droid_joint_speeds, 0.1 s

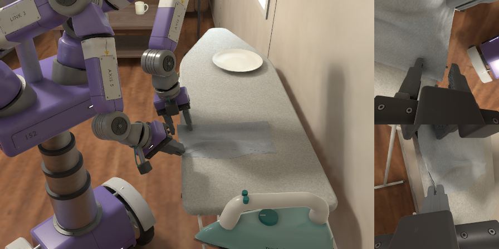R joints -56 76 -46 113 -53 -63 -39, 438 151 900, 25 73 -63, 48 47 74, 2. L joints 35 39 32 135 -101 47 38, 369 231 894, 18 18 -97, -68 -69 -26, 45. Torso joints 276. Camera 954 -361 1533, -55 58 -60, 73 69 0

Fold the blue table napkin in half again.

[-0.01, 0.00, 0.00, 0.01, 0.01, 0.00, -0.01, 1.00, 0.00, -0.01, 0.01, 0.02, -0.02, -0.01, 0.03, 0.95, 0.000]
